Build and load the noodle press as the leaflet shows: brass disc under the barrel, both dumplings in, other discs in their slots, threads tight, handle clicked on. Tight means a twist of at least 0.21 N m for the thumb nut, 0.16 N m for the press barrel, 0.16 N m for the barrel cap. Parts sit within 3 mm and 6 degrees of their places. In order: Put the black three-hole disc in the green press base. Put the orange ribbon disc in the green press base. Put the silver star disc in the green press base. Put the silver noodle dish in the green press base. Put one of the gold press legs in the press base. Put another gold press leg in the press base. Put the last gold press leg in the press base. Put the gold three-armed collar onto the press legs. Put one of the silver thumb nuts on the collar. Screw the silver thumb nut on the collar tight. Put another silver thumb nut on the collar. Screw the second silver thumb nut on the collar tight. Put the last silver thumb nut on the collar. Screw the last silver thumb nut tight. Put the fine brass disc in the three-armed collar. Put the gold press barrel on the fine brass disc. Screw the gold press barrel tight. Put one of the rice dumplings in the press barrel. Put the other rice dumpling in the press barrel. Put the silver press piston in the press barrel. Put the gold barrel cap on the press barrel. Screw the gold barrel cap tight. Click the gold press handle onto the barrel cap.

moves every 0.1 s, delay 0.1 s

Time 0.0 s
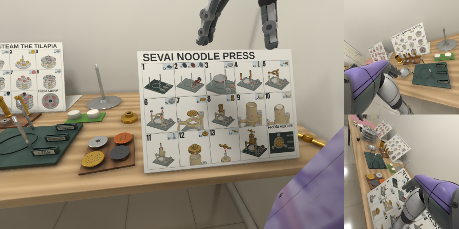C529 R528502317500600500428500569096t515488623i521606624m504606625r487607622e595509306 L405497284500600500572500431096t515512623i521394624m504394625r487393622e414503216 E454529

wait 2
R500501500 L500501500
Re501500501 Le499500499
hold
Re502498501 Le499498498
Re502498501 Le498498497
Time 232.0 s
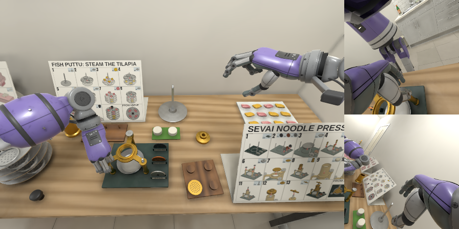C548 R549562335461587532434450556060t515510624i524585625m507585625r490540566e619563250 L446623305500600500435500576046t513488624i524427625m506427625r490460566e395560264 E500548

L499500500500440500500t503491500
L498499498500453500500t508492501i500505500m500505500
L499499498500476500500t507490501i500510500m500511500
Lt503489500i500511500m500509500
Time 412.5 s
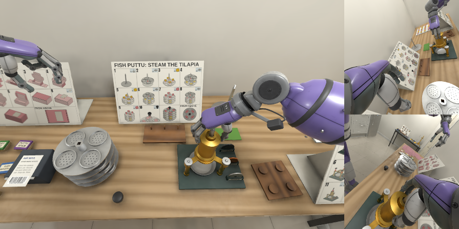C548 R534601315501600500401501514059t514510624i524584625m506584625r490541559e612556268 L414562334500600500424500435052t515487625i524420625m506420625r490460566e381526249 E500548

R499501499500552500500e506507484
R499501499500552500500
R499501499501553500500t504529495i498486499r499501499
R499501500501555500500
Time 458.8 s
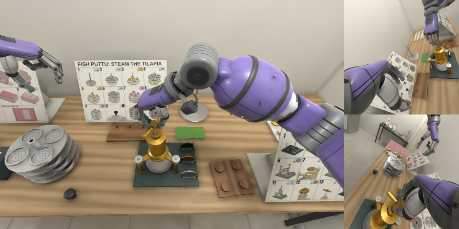C548 R490586317499600500403499526016t516531624i524561625m507562625r490543555e582561292 L414562334500600500424500435052t515487625i524420625m506420625r490460566e381526250 E500548

hold
R500504500
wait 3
R500499500
R501498500
R501496500
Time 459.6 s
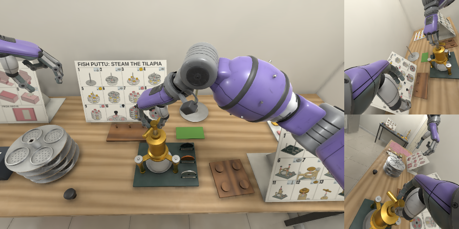C548 R490585317500600500403500526016t516530624i524561625m507561625r490543555e581560292 L414563334500600500424500435052t515487625i524420625m506420625r490460566e381526250 E500548

R500494500
R500494500
hold
hold
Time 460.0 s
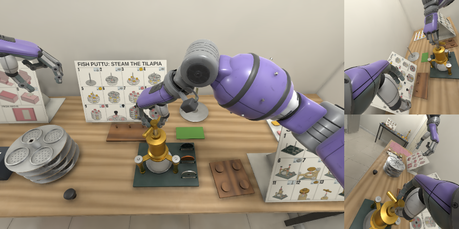C548 R490584317500600500403500526016t516531624i524561625m507562625r490543555e581560292 L414562334500600500424500435052t515487625i524420625m506420625r490460566e381526250 E500548

hold
Rt502520493i498494498
hold
hold
hold
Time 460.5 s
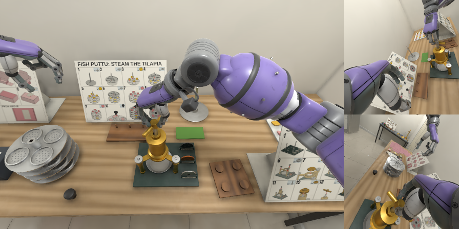C548 R490584317499600500403500526016t516531624i524562625m507561625r490543555e581560292 L414562334500600500424500435052t515487625i524420625m506420625r490460566e381526250 E500548

hold
R500500500
R499501500
hold
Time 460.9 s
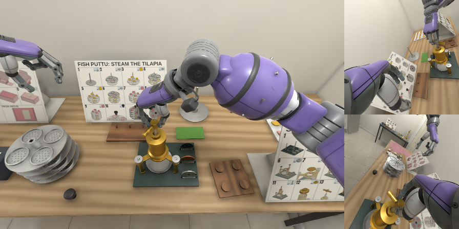C548 R490584317500600500403500526016t517531624i524562625m507561625r490543555e581560292 L414562334500600500424500435052t515487625i524420625m506420625r490460566e381526250 E500548

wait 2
R500500500t500510497i500497499m499494497
R500501500t501500500i500499500m500499500
R500501500t500499500i500501500m500501500
Rt500499500i500502500m500502500
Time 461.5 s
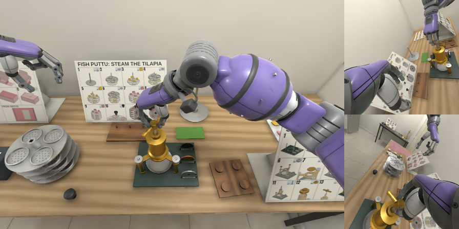C548 R490585317500600500403500526018t517529624i524562625m506562625r490543555e581560292 L414562334500600500424500435052t515487625i524420625m506420625r490460566e381526250 E500548

Rt500499500i500503500m500502500
Rt500498500i500503500m500503500
Rt499493500i500506500m500507500r500499504
Rt499494500r500499505
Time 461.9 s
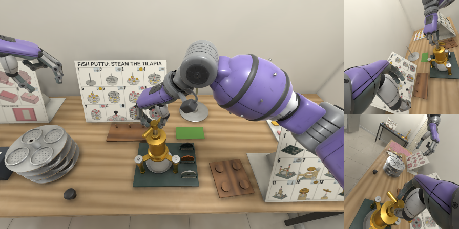C548 R490585317500600500403500526024t517527624i524566625m506566625r490543555e581560292 L414562334500600500424500435052t515487625i524420625m506420625r490460566e381526250 E500548

Rt499497500i500504500r500499505
Rm500502500r500499506
Rt499500500r500499505
Rt499498500i500503500m500503500r500499504
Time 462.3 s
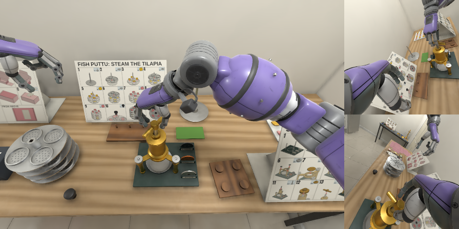C548 R490585317500600500403500526034t516522624i524571625m506571625r490541562e581560292 L414562334500600500424500435052t515487625i524420625m506420625r490460566e381526250 E500548

R500496500t499497500i500503500
R500491500
R501482499
R504477497
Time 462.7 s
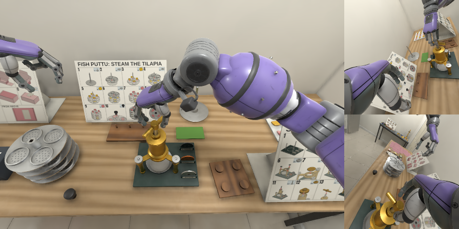C548 R490582317500600500403500526039t515519624i524574625m507574625r490540566e581558293 L414562334500600500424500435052t515487625i524420625m506420625r490460566e381526250 E500548

R512479491
R523484485
R534488478
R539488473
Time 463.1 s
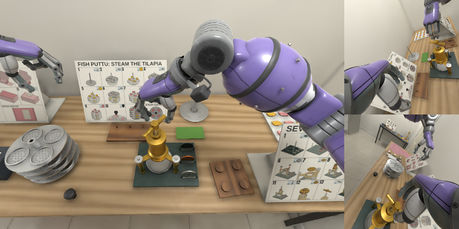C548 R497574312499600500403499526040t515519624i524574625m507574625r490540566e589555290 L414563334500600500424500435052t515487625i524420625m506420625r490460566e381526250 E500548

R538489473
R533491476
R526493482
R518495488
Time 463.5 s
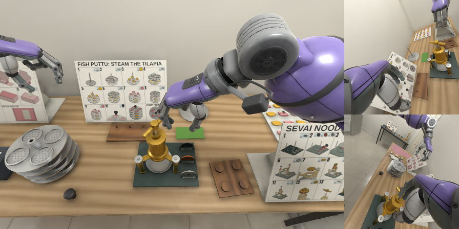C548 R510570303499600501403499526040t515519624i524574625m507574625r490540566e600553284 L414562334500600500424500435052t515487625i524420625m506420625r490460566e381526250 E500548

R509497494
hold
hold
hold
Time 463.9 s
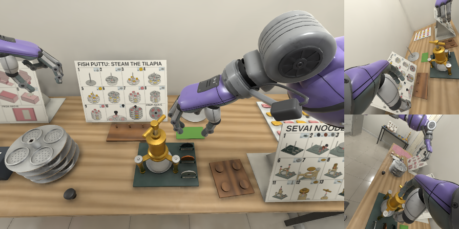C548 R515569299499600500403499526040t515519624i524574625m507574625r490540566e605552280 L414562334500600500424500435052t515487625i524420625m506420625r490460566e381526250 E500548

hold
hold
hold
hold
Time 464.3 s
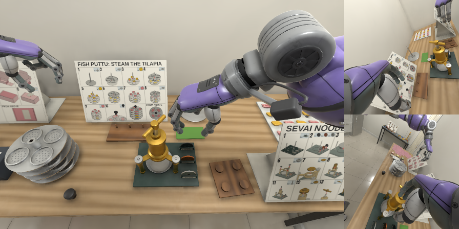C548 R515569300500600500403500526040t515519624i524574625m507574625r490540566e604552280 L414562334500600500424500435052t515487625i524420625m506420625r490460566e381526250 E500548

hold
hold
hold
hold
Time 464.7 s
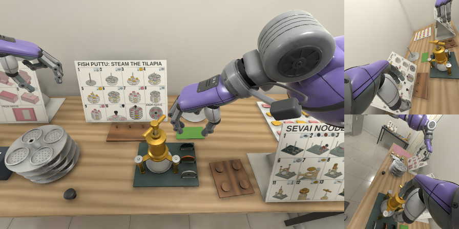C548 R515569300500600500403500526040t515519624i524574625m507574625r490540566e604552280 L414562334500600500424500435052t515487625i524420625m506420625r490460566e381526250 E500548

done
